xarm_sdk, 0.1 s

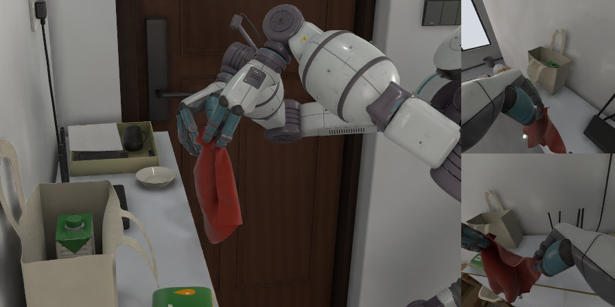R 850 77 1151, 4 67 -74, 100 -6 0, 0, tips 20 50 153, 30 63 155, 4 59 154. L 845 211 1231, 41 -26 -87, -40 -91 9, 0, tips 21 -48 152, 29 -64 155, 4 -58 153. Camera 1044 1404 1679, -18 -91 -37, -98 19 1
right.set_servo_cartesian([849.8, 77.3, 1150.9, 180.0, -42.5, 86.5])
right.set_gripper_position(0)
right.move_thumb(19.9, 50.0, 153.3)
right.move_index(30.1, 63.1, 155.1)
right.move_middle(4.4, 59.1, 153.9)
left.set_servo_cartesian([844.8, 210.6, 1230.7, 174.2, -28.5, -20.8])
left.set_gripper_position(0)
left.move_thumb(20.5, -47.9, 152.4)
left.move_index(29.4, -64.2, 154.7)
left.move_middle(4.0, -57.9, 152.9)

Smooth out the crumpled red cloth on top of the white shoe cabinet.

right.set_servo_cartesian([849.9, 85.4, 1160.3, 179.7, -33.9, 88.7])
right.set_gripper_position(2)
right.move_thumb(26.2, 84.2, 138.0)
right.move_index(28.3, 37.8, 143.3)
right.move_middle(6.8, 49.1, 148.5)
left.set_servo_cartesian([844.6, 228.6, 1218.8, 173.1, -35.6, -15.2])
left.move_thumb(25.0, -79.1, 138.1)
left.move_index(28.8, -41.6, 143.8)
left.move_middle(6.5, -49.8, 148.1)
